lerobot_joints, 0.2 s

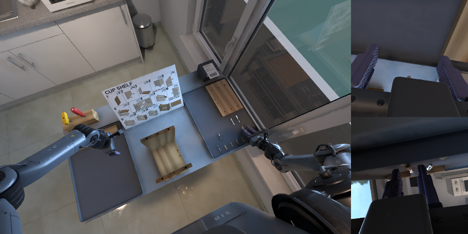R joints -5 53 -84 54 55 2 -93, 251 -528 27, 82 0 -58, 0 100 0, 26. L joints 70 28 -125 71 -43 -4 -134, 469 250 87, 0 -1 -100, 100 -1 0, 94. Torso joints 660. Base. Camera 209 -21 965, 30 -13 -94, -40 -92 0
{"right_j1.pos": -5.3, "right_j2.pos": 53.4, "right_j3.pos": -84.2, "right_j4.pos": 54.5, "right_j5.pos": 55.5, "right_j6.pos": 2.4, "right_j7.pos": -92.9, "right_grip.pos": 28, "left_j1.pos": 70.5, "left_j2.pos": 28.3, "left_j3.pos": -124.9, "left_j4.pos": 71.3, "left_j5.pos": -42.7, "left_j6.pos": -3.5, "left_j7.pos": -133.6, "left_grip.pos": 100, "t1.pos": 659.6, "forward.pos": 0.0, "left.pos": 0.0, "turn_left.pos": 0.0}

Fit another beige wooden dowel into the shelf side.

{"right_j1.pos": -5.3, "right_j2.pos": 52.9, "right_j3.pos": -84.1, "right_j4.pos": 53.8, "right_j5.pos": 55.3, "right_j6.pos": 2.7, "right_j7.pos": -92.7, "right_grip.pos": 28, "left_j1.pos": 70.5, "left_j2.pos": 28.3, "left_j3.pos": -124.9, "left_j4.pos": 71.3, "left_j5.pos": -42.7, "left_j6.pos": -3.5, "left_j7.pos": -133.6, "left_grip.pos": 100, "t1.pos": 659.6, "forward.pos": -0.2, "left.pos": -0.1, "turn_left.pos": 0.0}
